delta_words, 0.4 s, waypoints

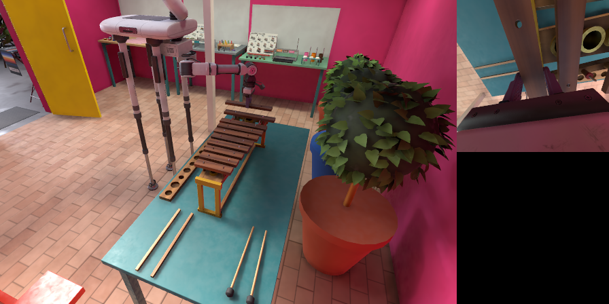R 136 649 1442, 0 100 0, -33 0 -95, 41. Base. Camera 933, 1 58 82, 100 -1 0

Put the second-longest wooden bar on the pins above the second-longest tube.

R left 17 up 16 near 107 cw 2 close 13 B501500500
